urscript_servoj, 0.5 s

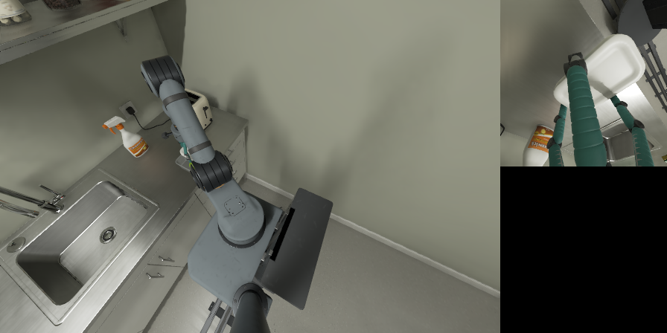R joints 26 4 43 111 -1 27 49, 529 -244 103, 7 0 -100, -100 1 -7, 114. Torso joints 937. Base. Camera -27 107 847, 25 -47 -84, -88 -47 0
servoj([0.4547, 0.0642, 0.7451, 1.9402, -0.0221, 0.4645, 0.8577])
rq_move(29)
set_torso([0.937])
set_base([0.000, 0.000, 0.0000])

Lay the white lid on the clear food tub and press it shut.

servoj([0.4850, 0.0016, 0.7943, 1.9592, 0.3534, 0.4109, 0.5903])
rq_move(52)
